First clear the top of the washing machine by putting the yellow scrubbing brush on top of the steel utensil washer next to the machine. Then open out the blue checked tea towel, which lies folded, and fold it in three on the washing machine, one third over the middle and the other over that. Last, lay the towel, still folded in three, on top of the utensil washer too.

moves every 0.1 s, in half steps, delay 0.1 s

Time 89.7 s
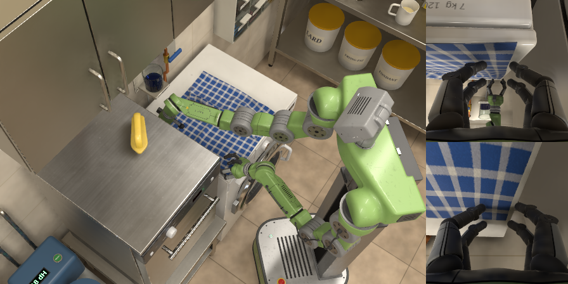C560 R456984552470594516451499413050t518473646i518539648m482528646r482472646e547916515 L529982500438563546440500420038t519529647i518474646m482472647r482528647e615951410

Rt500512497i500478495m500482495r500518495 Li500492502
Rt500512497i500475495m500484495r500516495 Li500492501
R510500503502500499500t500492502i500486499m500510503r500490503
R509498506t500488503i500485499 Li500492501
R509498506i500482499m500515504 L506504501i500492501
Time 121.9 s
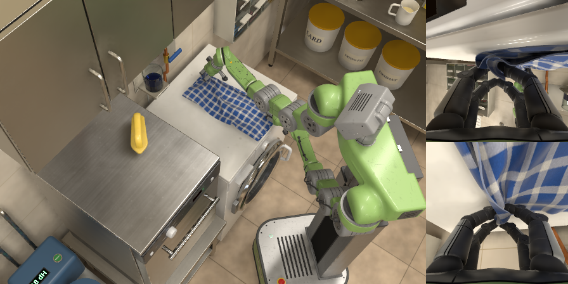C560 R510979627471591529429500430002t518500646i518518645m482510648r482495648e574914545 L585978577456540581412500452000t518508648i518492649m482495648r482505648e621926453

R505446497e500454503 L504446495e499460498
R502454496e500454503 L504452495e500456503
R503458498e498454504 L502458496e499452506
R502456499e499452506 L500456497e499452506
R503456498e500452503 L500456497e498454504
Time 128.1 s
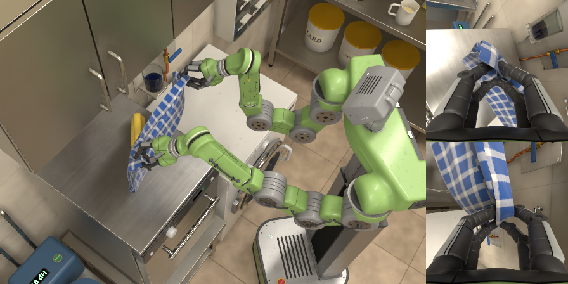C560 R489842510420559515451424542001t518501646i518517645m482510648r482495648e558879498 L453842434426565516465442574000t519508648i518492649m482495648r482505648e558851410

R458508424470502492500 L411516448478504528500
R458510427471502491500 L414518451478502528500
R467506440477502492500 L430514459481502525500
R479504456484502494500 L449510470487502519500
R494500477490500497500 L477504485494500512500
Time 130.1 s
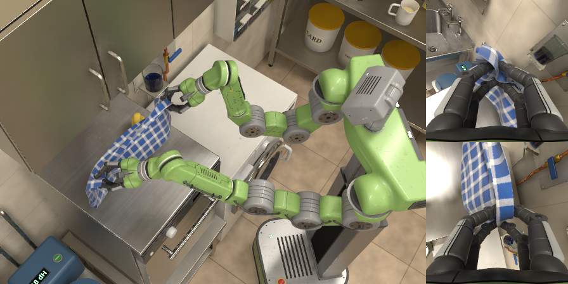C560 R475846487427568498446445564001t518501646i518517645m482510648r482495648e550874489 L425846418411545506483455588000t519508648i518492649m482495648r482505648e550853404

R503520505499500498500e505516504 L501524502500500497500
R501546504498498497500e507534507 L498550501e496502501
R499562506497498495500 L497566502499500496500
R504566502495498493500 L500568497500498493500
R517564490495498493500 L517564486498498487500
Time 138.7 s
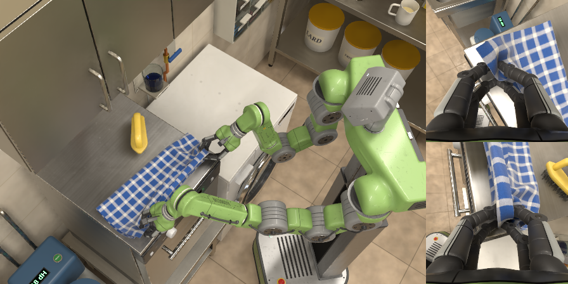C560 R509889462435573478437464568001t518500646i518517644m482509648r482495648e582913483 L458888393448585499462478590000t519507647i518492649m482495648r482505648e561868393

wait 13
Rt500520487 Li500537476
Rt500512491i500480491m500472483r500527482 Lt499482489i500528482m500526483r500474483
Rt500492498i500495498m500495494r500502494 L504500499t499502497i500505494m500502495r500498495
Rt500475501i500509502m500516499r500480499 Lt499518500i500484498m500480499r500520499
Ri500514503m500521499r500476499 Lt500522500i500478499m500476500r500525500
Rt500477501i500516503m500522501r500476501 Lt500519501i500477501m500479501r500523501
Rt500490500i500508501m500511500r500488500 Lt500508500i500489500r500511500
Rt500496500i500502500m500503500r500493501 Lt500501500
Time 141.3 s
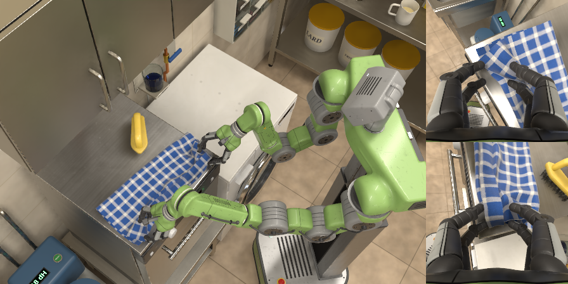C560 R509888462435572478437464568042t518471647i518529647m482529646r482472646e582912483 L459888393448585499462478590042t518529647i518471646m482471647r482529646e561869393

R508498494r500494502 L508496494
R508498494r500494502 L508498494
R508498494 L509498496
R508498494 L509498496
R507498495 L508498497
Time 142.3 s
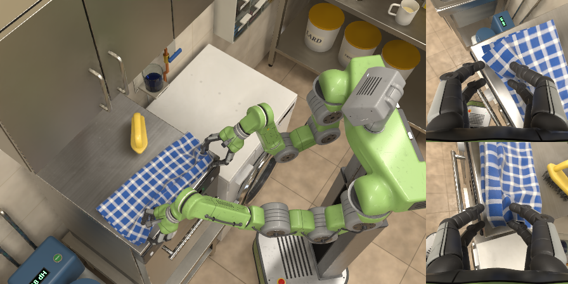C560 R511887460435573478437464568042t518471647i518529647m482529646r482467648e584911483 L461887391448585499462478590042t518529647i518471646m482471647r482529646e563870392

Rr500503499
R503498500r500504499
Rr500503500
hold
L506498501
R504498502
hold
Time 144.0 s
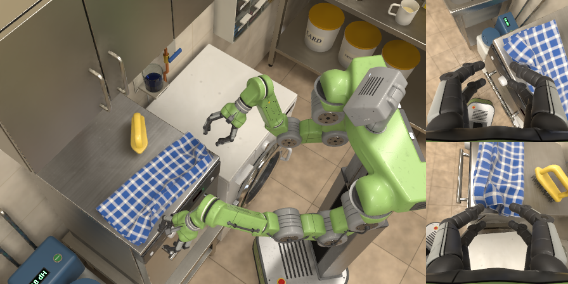C560 R512874480441573465423464553042t518471647i518529647m482529646r482471647e586895495 L478875380447585499462478590042t518529647i518471646m482471647r482529646e572868387

R463454563500476503500 L522452482
R477466543500484503500 L521464485
R491480521 L516478491
hold
R504498499500500500500
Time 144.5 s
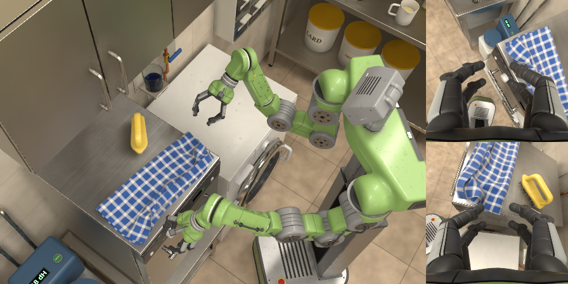C560 R505866490446572457417463543042t518471647i518529647m482529646r482471647e580884502 L481867377448585499462478590042t518529647i518471646m482471647r482529646e573864385

hold
hold
hold
hold
R486508488
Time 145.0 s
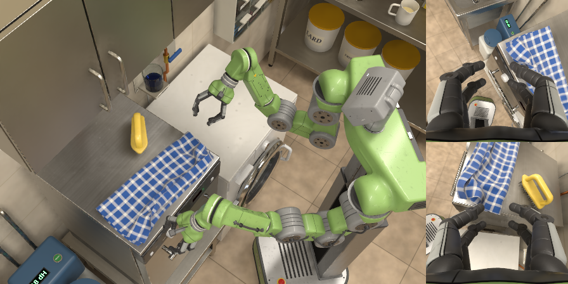C560 R505866490446572457417464543042t518471647i518529647m482529646r482471647e580884502 L481868377448585499462478590042t518529647i518471646m482471647r482529646e573863385

R467520474
R445530463
R432538455
R430544454
R439546460
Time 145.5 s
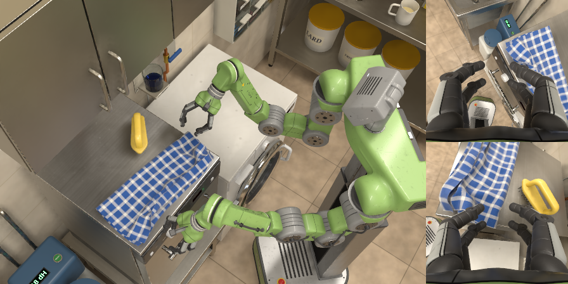C560 R492874481446573457417464542042t518471647i518529647m482529646r482471647e571890500 L481868377448585499462478590042t518529647i518471646m482471647r482529646e573863385

R463546472
R486546483
R500542493
R502534499
R496520505
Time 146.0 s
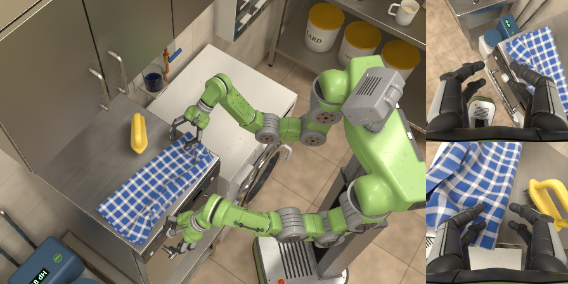C560 R484887476446572457417464543042t518471647i518529647m482529646r482471647e569899496 L481867377448585499462478590042t518529647i518471646m482471647r482529646e573864385

R488506511
R482504515
R478504518
R479502519r500497501 L501500502
R482502520r500496501
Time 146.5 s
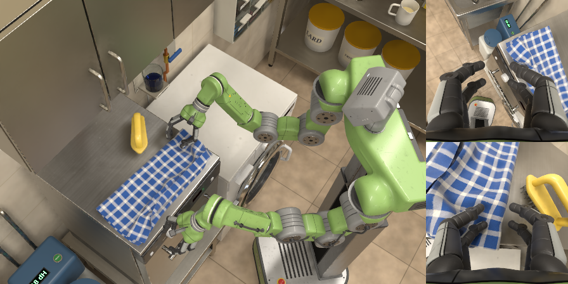C560 R479888479446572457417464543042t518471647i518529647m482529646r482473646e566898498 L481868377448585499462478590042t518529647i518471646m482471647r482529646e573864385

R484502519
R484502516r500495501
R491502511
hold
Rr500495502
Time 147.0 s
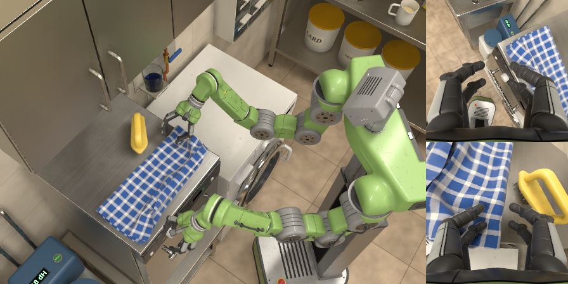C560 R476888483446572457417464543042t518471647i518529647m482529646r482472646e564897500 L481868377448585499462478590042t518529647i518471646m482471647r482529646e573864385

hold
L503498505500502500500
L508500529497508502500
L515504556491516504500
L520506584486524508500
Rr500495501 L527506604484530509500
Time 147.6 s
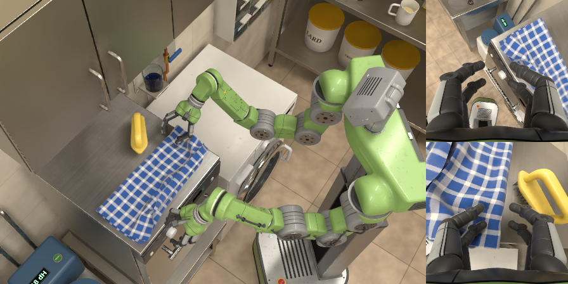C560 R476887483446572457417464543042t518471647i518529647m482529646r482472647e564896500 L483868385446584499470482594042t518529647i518471646m482471647r482529646e574865388

L529506610484532509500
L526506609485532510500
Rr500494501 L525508608487532509500
L526508606486532508500
L526508606484534509500
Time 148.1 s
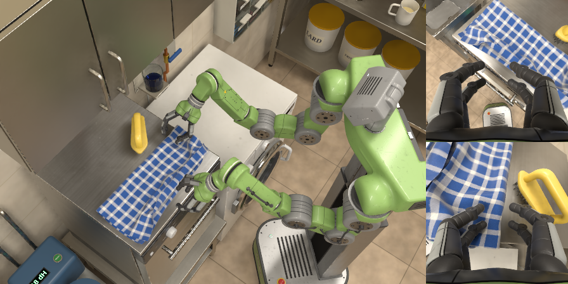C560 R476887483446572457417464543042t518471647i518529647m482529646r482472647e564897500 L490870418438578505503496600042t518529647i518471646m482471647r482529646e584874402

L527508608484534509500
L527508608484532509500
L526508606485532510500
L523510606487530509500
L519514599487528506500
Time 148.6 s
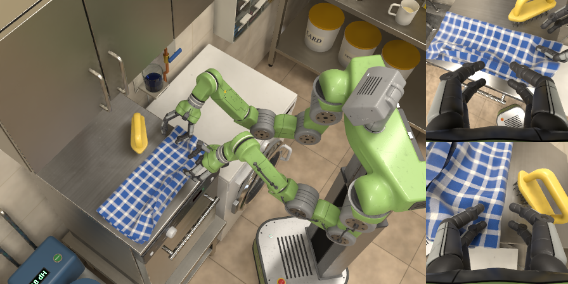C560 R476887483446572457417464543042t518471647i518529647m482529646r482471647e564897500 L496872445434574512530512595042t518529647i518471646m482471647r482529646e588877411

L510526584492520506500
L501538563498510504500
R502504499 L496546542
L496548525
Rr500494501 L500546510
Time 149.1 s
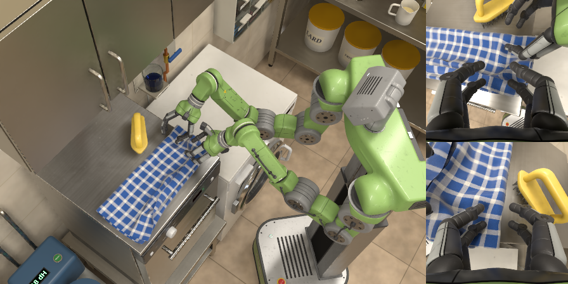C560 R476887483446572457417464543042t518471647i518529647m482529646r482471646e564897500 L496882464434573516541518590042t518529647i518471646m482471647r482529646e590881418

L504538499
L511520492
L516506488
Rr500494502 L521502485
L523502484r500501501
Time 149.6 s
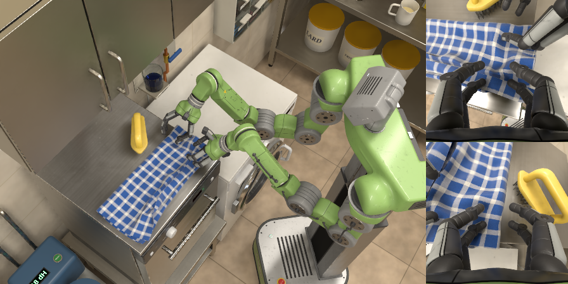C560 R476887483446572457417464543042t518471647i518529647m482529646r482471646e564896500 L499888463433573516541517590042t518529647i518471646m482471647r482529646e593886416

L524500483
L524500483
L523500484
Rr500493501 L520500486
L511498492
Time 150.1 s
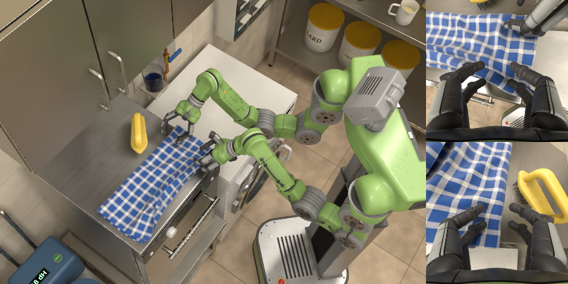C560 R476887483446572457417464543042t518471647i518529647m482529646r482471647e563896500 L505888459433573516541517590042t518529647i518471646m482471647r482529647e598888413

L504498495
hold
hold
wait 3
L500502497
hold
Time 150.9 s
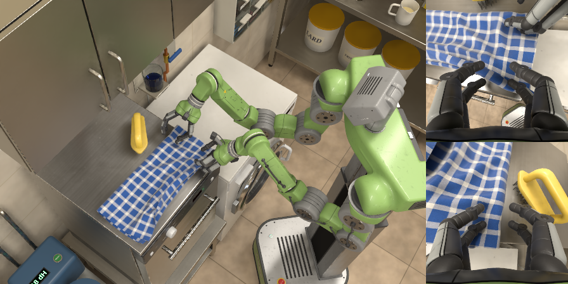C560 R476887483446572457417463543042t518471647i518529647m482529646r482471647e563896500 L505888458434573516541517590042t518529647i518471646m482471647r482529647e598888413

hold
Le473534517
Lr500500499e473534517
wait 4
Lr500500501
hold
hold
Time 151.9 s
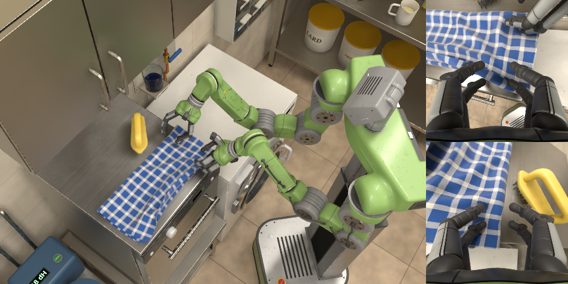C560 R476887483446572457417463543042t518471647i518529647m482529646r482471647e563896500 L505889458434573516541517590042t518529647i518471646m482471647r482529646e598888413

hold
Rr500493501
hold
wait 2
Lr500501500
R503498500 L503492498
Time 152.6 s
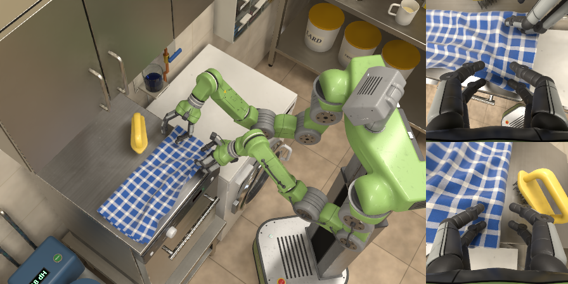C560 R476887483446572457417463543042t518471647i518529647m482529646r482471646e563896500 L505889458434573516541517590042t518529647i518471646m482471647r482529647e598888413

R505480504 L504474495e490492507
R510458507 L506454488e481490511
R521442519r500500499 L510440473500496500500e479486508
R531438530r500505499e495478511 L515434455500492500500e480482502
R539442538 L519436437500490500500e480486497
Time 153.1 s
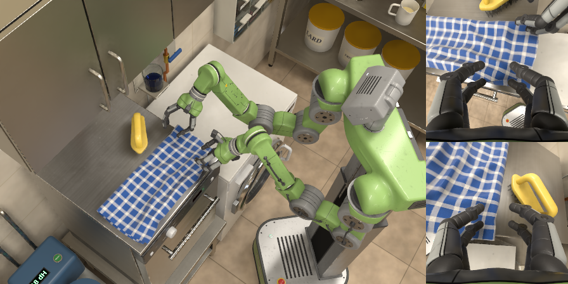C560 R479877487446572457417463543042t518471647i518529647m482529646r482467647e562890503 L506877453433573514538517591042t518529647i518471646m482471647r482529647e594885414

R543448543r500504500e499482516 L518442426500488500500e480488492
R541450544e499488516 L517444424499486498500e479484491
R538454539e496490518 L515450428499488498500e480482489
R529462534 L511458443500490500500
R523474523 L509472461498492501500
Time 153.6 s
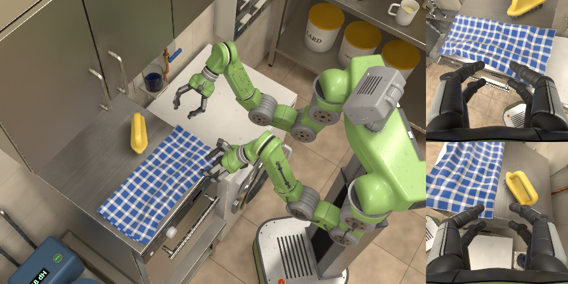C560 R489864499445572457418463543042t518471647i518529647m482529646r482471647e564883510 L510863435432573508529517594042t518529647i518471646m482471647r482529647e590882411

R516488508 L508486480
L506494491
hold
hold
hold
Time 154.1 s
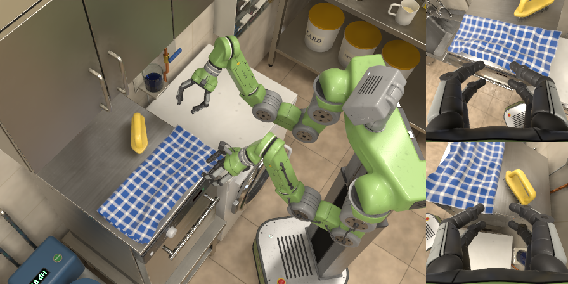C560 R490863500446572457417464543042t518471647i518529647m482529646r482471647e566880510 L511861432432573506527518595042t518529647i518471646m482471647r482529647e591880411

hold
hold
R504498495
hold
hold
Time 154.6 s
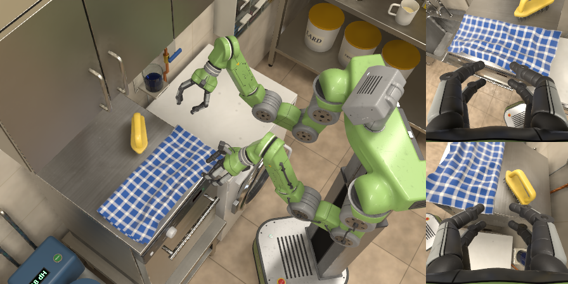C560 R490863500446572457417464543042t518471647i518529647m482529646r482471647e566880510 L511861432432573506527518595042t518529647i518471646m482471647r482529647e591880411

hold
hold
hold
hold
hold
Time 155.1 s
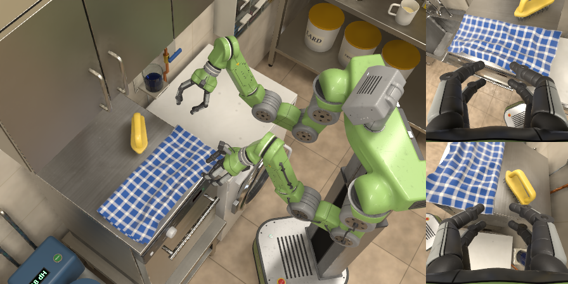C560 R490863500446572457417464543042t518471647i518529647m482529646r482471647e566880510 L511861432432573506527518595042t518529647i518471646m482471647r482529647e591880411

hold
hold
hold
hold
hold
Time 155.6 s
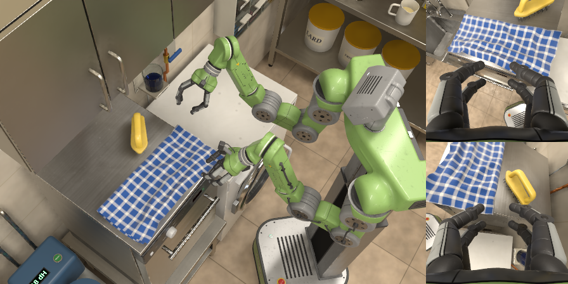C560 R490863500446572457417464543042t518471647i518529647m482529646r482471647e566880510 L511861432432573506527518595042t518529647i518471646m482471647r482529647e591880411

done
